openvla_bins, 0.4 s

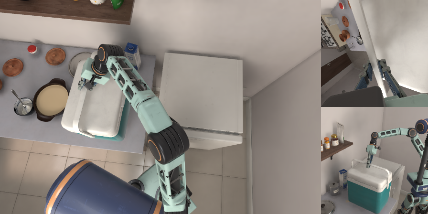R -341 -89 827, -62 31 72, 79 27 56, 15. Camera 1157, 0 -27 -96

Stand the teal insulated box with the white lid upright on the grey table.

114 137 154 128 128 128 0
